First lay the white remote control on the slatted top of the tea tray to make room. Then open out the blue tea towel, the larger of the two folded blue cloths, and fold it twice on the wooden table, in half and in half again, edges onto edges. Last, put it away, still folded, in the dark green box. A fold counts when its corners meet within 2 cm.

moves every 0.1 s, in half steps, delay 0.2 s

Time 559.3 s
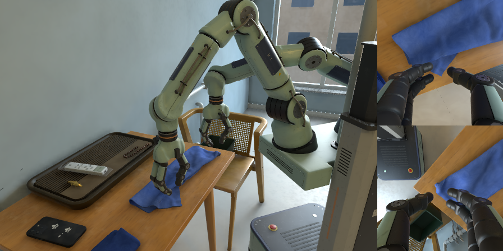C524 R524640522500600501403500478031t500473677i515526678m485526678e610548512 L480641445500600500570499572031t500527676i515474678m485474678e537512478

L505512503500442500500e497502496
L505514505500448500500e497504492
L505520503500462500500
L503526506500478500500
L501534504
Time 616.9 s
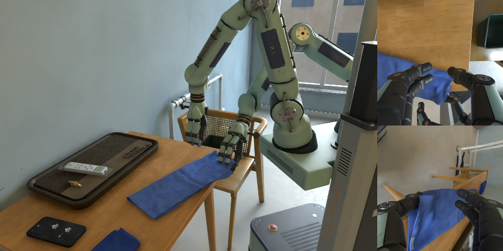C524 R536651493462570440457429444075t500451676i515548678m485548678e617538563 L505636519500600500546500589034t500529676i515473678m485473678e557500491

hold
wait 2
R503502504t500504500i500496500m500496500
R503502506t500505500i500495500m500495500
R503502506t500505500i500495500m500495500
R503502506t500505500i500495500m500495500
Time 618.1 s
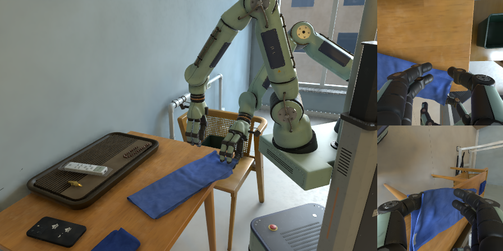C524 R537650495462570440457429444057t500460677i515539678m485539679e619538565 L505636519500600500546500589034t500529676i515473678m485473678e557500491

R505502505t500505500i500494500m500494500
R503502506t500505500i500494500m500494500
R503504506t500505500i500494500m500494500
R505504505t500505500i500494500m500494500
R505502505t500505500i500494500m500494500
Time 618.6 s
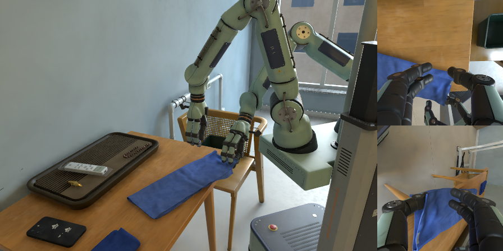C524 R538651496462570440457429444040t500467677i515531678m485530678e619538566 L505636519500600500546500589034t500529676i515473678m485473678e557500491

R505502505t500505500i500494500m500494500
R503502506t500505500i500494500m500494500
R503502506t500505500i500494500m500494500
R505502505t500505500i500494500m500494500
R505502505t500505500i500494499m500494499
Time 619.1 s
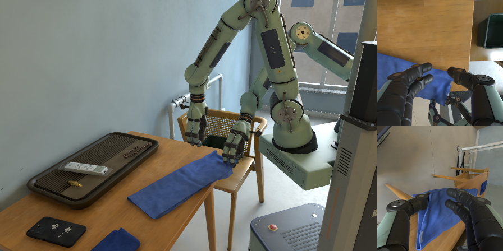C524 R539652498462570440457429444024t500475676i515522678m485521679e619538568 L505636519500600500546500589034t500529676i515473678m485473678e557500491

R505502505t500505500i500494499m500494499
R505502505t500505500i500495500m500494500
R505502505t500505500i500496500
R503502506t500505500i500496500m500495500
R503502504t500505500i500495500m500494500
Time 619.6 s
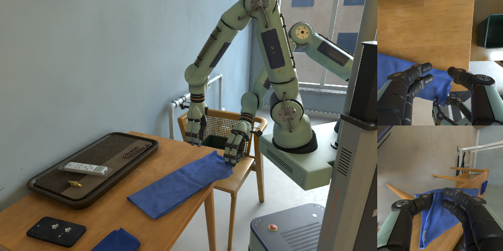C524 R540652499462570440457429444009t500482676i515514678m485513678e620539570 L505636519500600500546500589034t500529676i515473678m485473678e557500491

R505504503t500505500i500495500m500494500
R505504505t500505500i500495500m500495500
Rt500505500i500495500m500495500
Rt500506500i500495500
Rt500504498i500498499m500495498
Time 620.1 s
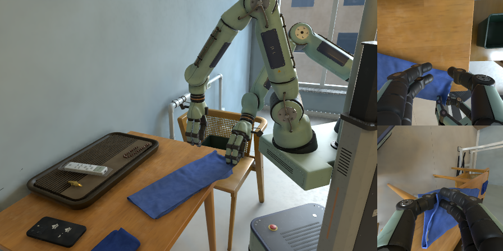C524 R541653500462571440457429444000t500489677i515508678m485507679e620539571 L505636519500600500546500589034t500529676i515473678m485473678e557500491

Rt500509496i500493497m500491496
Rt500514493i500489495m500487494
Rt500516493i500488495m500487494
hold
hold
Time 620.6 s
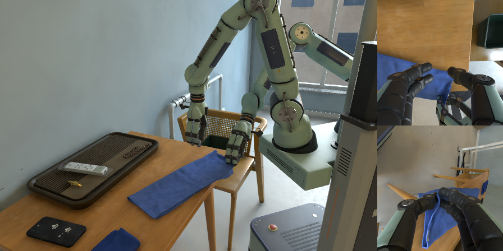C524 R541653500462571440457429444000t500490677i515506678m485506679e620539571 L505636519500600500546500589034t500529676i515473678m485473678e557500491

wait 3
R500494500 L508510483500510500500
R500490500 L513522464500520500500
R500488500 L517530451500528500500
R500486500 L517532449500530500500
R500486500 L518534453500528500500
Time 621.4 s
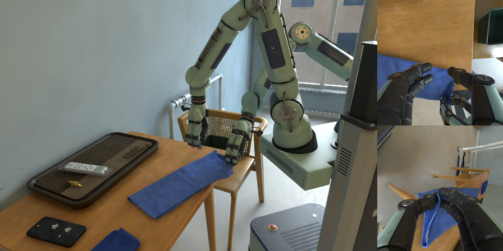C524 R541652500462571440457429444000t500490677i515506678m485506679e621538571 L507639514500600500554500584034t500529676i515473678m485473678e556500490

R500488500 L515532462500524500500
R500490500e504488487 L509532475498516500500
R498490502 L504530487
R498490500 L501530496
R500490500 L500526500
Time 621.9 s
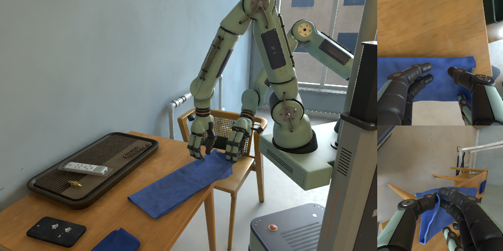C524 R541649501462571440457429444000t500490677i515506678m485506679e622536569 L510647505500600500569500572034t500529676i515473678m485473678e553501490

R500494500 L500516500
hold
hold
hold
hold
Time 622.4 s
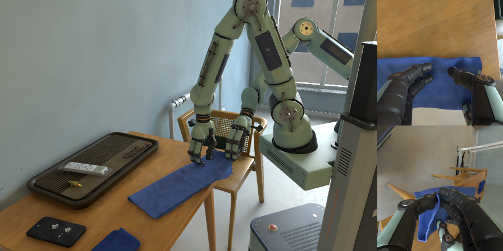C524 R540647501462570440457429444000t500490677i515506678m485506679e623534568 L510652504500600499569501572034t500529676i515473678m485473678e548503491

R488500512 L487502506502494500500t500501501m500499500
R473500526500498500500 L471502512502488500500
R464500533500496500500 L462502517500486500500
R462500533500496500500 L462502517500484500500i500499500m500499500
R462500532 L462502517500484500500
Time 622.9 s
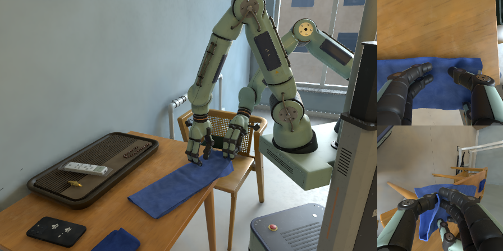C524 R537648504463571440457429444000t500490677i515506678m485506679e622535567 L506652506500600500566500576034t500529677i515473678m485473678e546504491

R462502532500498500500 L460502516500484500500
R462502530500496500500 L460502516500484500500
R459498528 L459502514500484500500t500500499
R459500528500498500500e480522487 L459504512500484500500
R457500528500498500500 L459502510500484500500m500498500
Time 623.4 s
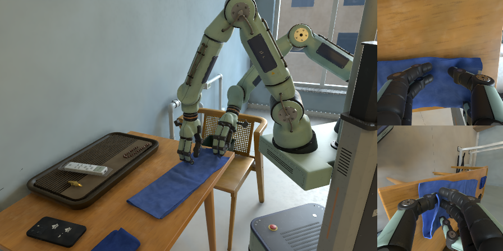C524 R527648512465571438459429442000t500490677i515506678m485506679e618539565 L497652510500600500554500584034t500529677i515473678m485473678e541507493

R461500526500496502500 L461502509500486502500
R467500521 L467502509500488502500
R480500513 L479502507500492500500i500498501m500499501
Lt500499500i500501500m500501500
Lt500496499i500503499m500503499
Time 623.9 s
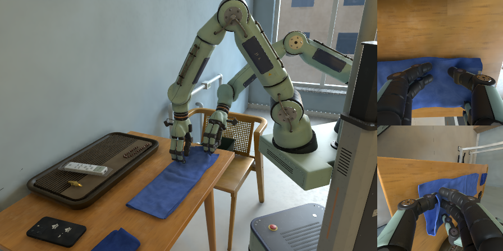C524 R517648518466570437461429441000t500490677i515506678m485506679e612546563 L487652512500600500543500590034t500529676i515473678m485472678e535510496

Lt500495499i500505499m500504499
Li500504499
Li500502500
hold
Lt500501501m500500501
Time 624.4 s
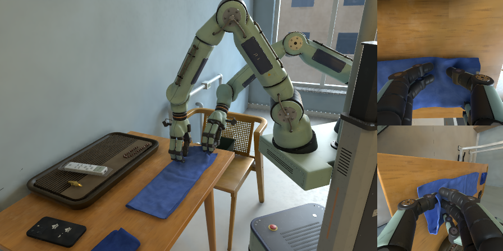C524 R517648519466570438461429441000t500490677i515506678m485506679e613546564 L487652512500600500543500590027t500525675i515476677m485476677e535510496

Li500500501m500499501
L502490500t500502501i500499501
L502470500t500501501
L499452496
L494440487t500502500i500498500m500498500
L490438473500502500500t500503500i500497500m500497500
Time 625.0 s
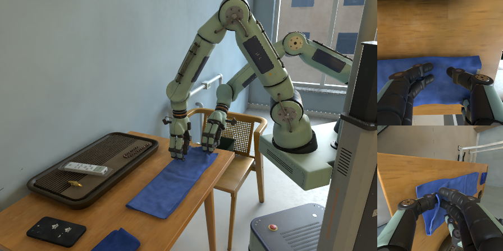C524 R517648519466570438461429441000t500490677i515506678m485506679e613546564 L487647512500600500543500590029t500526677i515476678m485475678e539508495

L484440458500504500500i500497500
L482444454500504500500
L484456460500504500500
L490470473
L494486487
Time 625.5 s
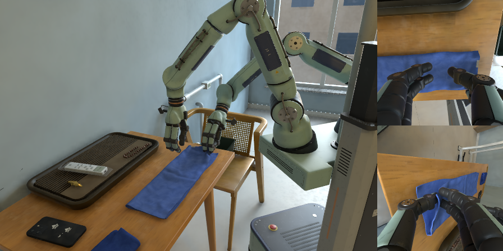C524 R517648518466570438461429441000t500490677i515506678m485506679e613546564 L483633504500600500545500589034t500529677i515473678m485473678e547504491

L498496498500500500500
hold
hold
R507498505
R514500510
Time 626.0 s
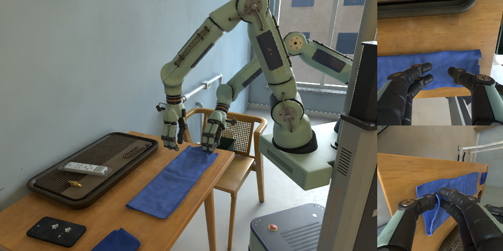C524 R517648519466570438461429441000t500490677i515506678m485506679e613546564 L482631501500600500545500589035t500529677i515473678m485472678e549503490

R516500512
R516502512
R514506510500498498500
R511512507
R506510503
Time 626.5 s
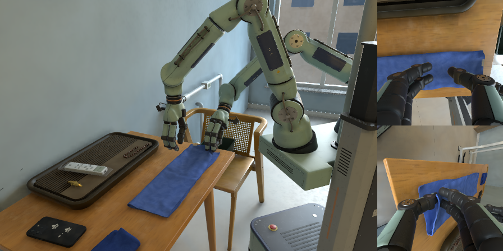C524 R520648521466570438461429441000t500490677i515506678m485506679e614545566 L482631501500600500545500589035t500529677i515473678m485472678e549503491

hold
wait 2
Rt500513494i500492496m500489495
Rt500504497i500500498m500499497
Rt500494499i500509500m500509499
Rt500490499i500512500m500512499
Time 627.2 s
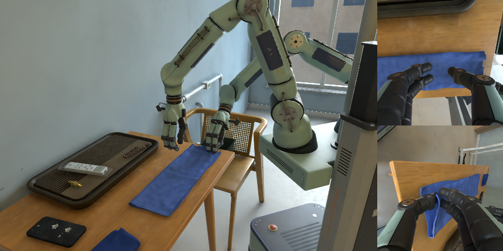C524 R521650522467571437461429441000t500490677i515506678m485506679e614546567 L482631501500600500545500589035t500529677i515473678m485472678e549503491

Rt500489501i500512501m500512500
Rt500494500i500507500m500506500
Ri500502500
hold
Rt500501500
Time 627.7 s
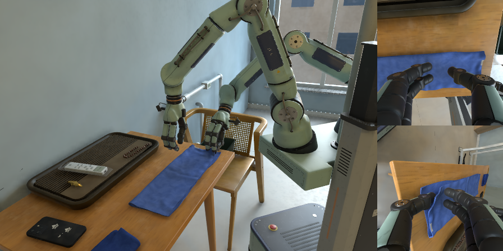C524 R521650522467571437461429441016t500480676i515519678m485519678e614546567 L482631501500600500545500589035t500529677i515473678m485472678e549503491

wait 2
R510496513
R519494524
R524494531
R524494527500500500500
R524490527
R530484528
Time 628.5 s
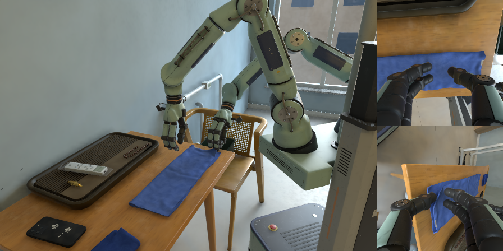C524 R526648527466570437461429441016t500481676i515519678m485519678e618543571 L482631501500600500545500589035t500529677i515473678m485472678e549503491

R541470535e535462517
R552456541e547450518
R560448542
R565450544
R571450549
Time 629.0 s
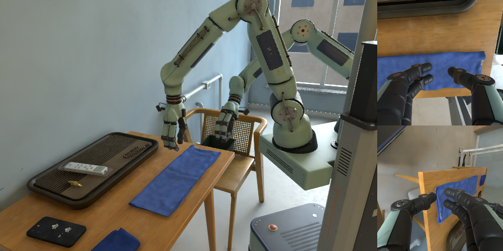C524 R535641535466570438461429441016t500481676i515519678m485519678e625536576 L482631501500600500545500589035t500529677i515473678m485472678e549503491

R578452554
R585454557e575452520
R587456559e577454516
R587456559e579458513
R587456561e579462513
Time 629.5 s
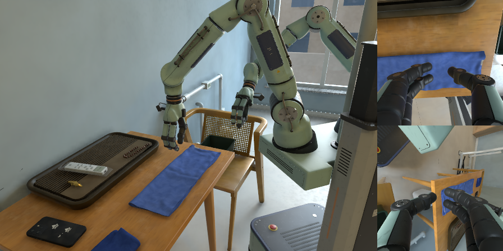C524 R557628550466570438461429441016t500481676i515519678m485519678e647520583 L482631501500600500545500589035t500529677i515473678m485472678e549503491

R587456561e578466509
R587456561
R587456561
R585456559500500498500
R578462552499504496500
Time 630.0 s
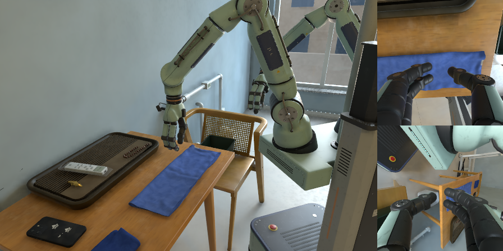C524 R580616565466570438461429441016t500481676i515519678m485519678e669511585 L482631501500600500545500589035t500529677i515473678m485472678e549503491

R567470545499512492500
R558478538496522488500
R551482533496528484500e544476470
R547484530498532482500
R544482526498534482500
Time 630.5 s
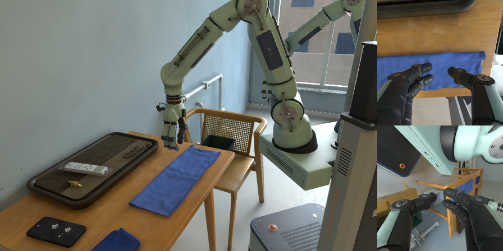C524 R596609576462572441450431448016t500481676i515519678m485519678e683507583 L482631501500600500545500589035t500529677i515473678m485472678e549503491

R546484528498534482500
R549484530498534482500
R547484530498534484500
R546484528498534484500
R546484528498534482500
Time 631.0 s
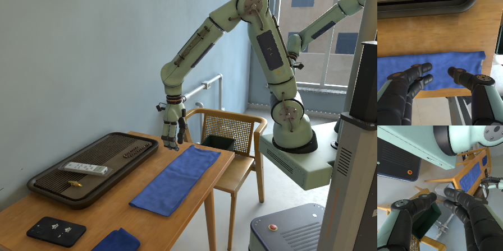C524 R608605583457576452427439469016t500481676i515519678m485519678e695501574 L482631501500600500545500589035t500529677i515473678m485472678e549503491

R547486530498534482500
R545484530498534484500
R544484528498532484500
R546484528498532482500
R544486528498532482500
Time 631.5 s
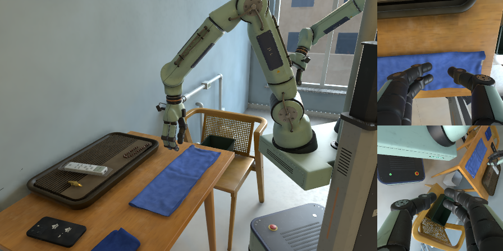C524 R619601591455582464414450495016t500481676i515519678m485519678e706499566 L482631501500600500545500589035t500529677i515473678m485472678e549503491

R538488523498528486500
R529490518499522490500
R516494510499512494500
hold
hold
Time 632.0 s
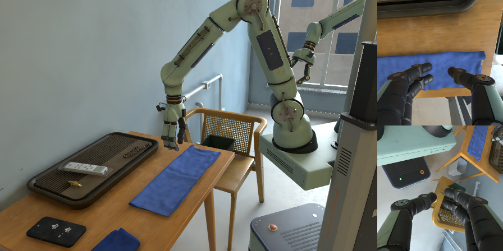C524 R629598598457586473410461518016t500481676i515519678m485519678e715498560 L482631501500600500545500589035t500529677i515473678m485472678e549503491

hold
hold
L516506514
L532514528
L548522544
L557526551
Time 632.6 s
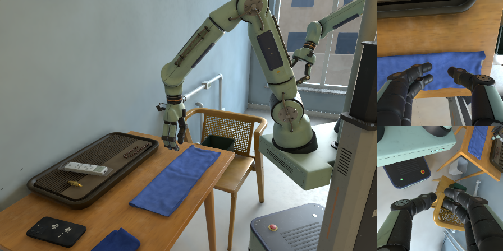C524 R629598597457586473410461518016t500481676i515519678m485519678e715498560 L484632503500600500545500589035t500529677i515473678m485472678e550502491

L564528556
L564528556
L562528554
L555530549
L539536537
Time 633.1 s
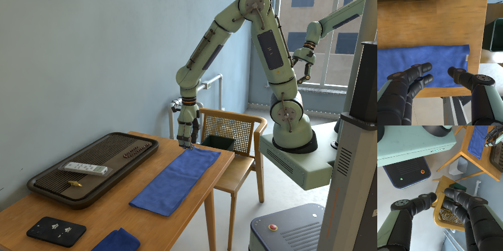C524 R629598598457586473410461518016t500481676i515519678m485519678e715498560 L500639516499600500545500589035t500529677i515473678m485472678e552501491

L525540523
L512542511
L507538505
L502524502
hold
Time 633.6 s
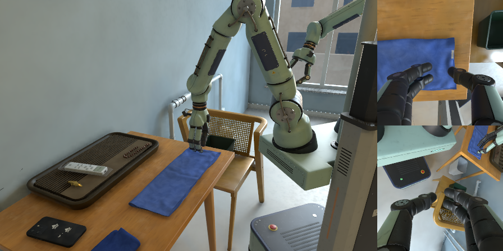C524 R629598597457586473410461518016t500481676i515519678m485519678e715498560 L507648523500600500545500589035t500529677i515473678m485472678e545504495

L500500500500500500500
hold
hold
L500502500
L500506500
L500510500
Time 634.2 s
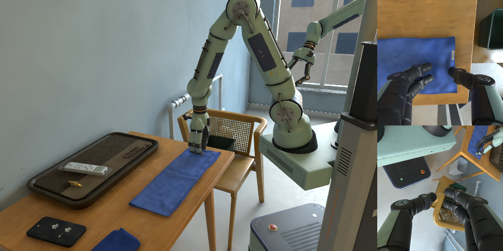C524 R629598598457586473410461518016t500481676i515519678m485519678e715498560 L507650523500600500545500589035t500529677i515473678m485472678e544505495

L500512500
L502512500
L502512500
L500500500
Lm500500501
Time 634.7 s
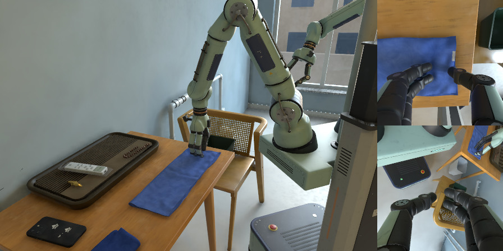C524 R629598597457586473410461518016t500481676i515519678m485519678e715498560 L507652523500600500545500589034t500529676i515473678m485472677e542506496

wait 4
Lt500498500i500502500m500503500
Lt500495500i500504500m500505500
Lm500505500
Lt500495500i500504500m500505500
Lt500495500i500504500m500505500
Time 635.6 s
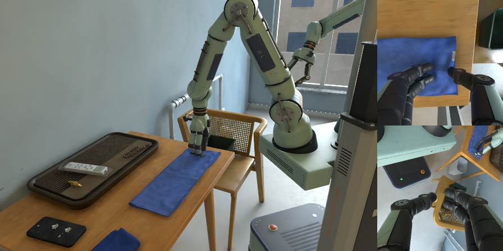C524 R629598597457586473410461518016t500481676i515519678m485519678e715498560 L507652523500600500545500589029t500526676i515475678m485475678e542506496

Li500504500m500506500
Lt500495500i500504500m500506500
Lt500495500i500504500m500506499
Lt500495500i500504500m500506499
L500504500t500495500i500504500m500506500
